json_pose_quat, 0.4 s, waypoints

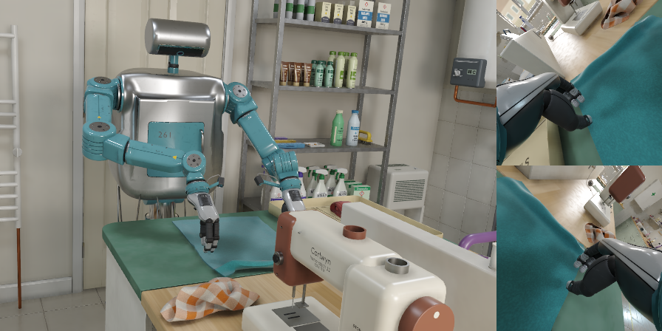R 588 -51 898, 0 0 -100, 100 -4 0, 31, tips 15 24 124, 21 70 125, 4 70 126. L 600 205 900, 0 0 -100, -100 4 0, 31, tips 15 -24 124, 21 -70 126, 4 -70 126. Base. Camera 1829 -559 1417, -88 43 -21, 43 90 7
{"right": {"position": [0.588, -0.051, 0.898], "rotation": [0.001, 0.721, 0.693, 0.000], "gripper": 0.031, "thumb": [0.015, 0.024, 0.124], "index": [0.021, 0.070, 0.125], "middle": [0.004, 0.070, 0.126]}, "left": {"position": [0.600, 0.205, 0.900], "rotation": [0.000, -0.691, 0.722, 0.000], "gripper": 0.031, "thumb": [0.015, -0.024, 0.124], "index": [0.021, -0.070, 0.126], "middle": [0.004, -0.070, 0.126]}, "base": [0.000, 0.000, 0.000]}

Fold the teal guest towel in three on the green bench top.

{"right": {"position": [0.584, -0.043, 0.879], "rotation": [0.000, 0.724, 0.690, -0.001], "gripper": 0.032, "thumb": [0.016, 0.024, 0.124], "middle": [0.004, 0.071, 0.126]}, "left": {"position": [0.600, 0.203, 0.881], "rotation": [-0.001, -0.691, 0.723, 0.001], "gripper": 0.032, "thumb": [0.015, -0.023, 0.124], "middle": [0.004, -0.071, 0.126]}}
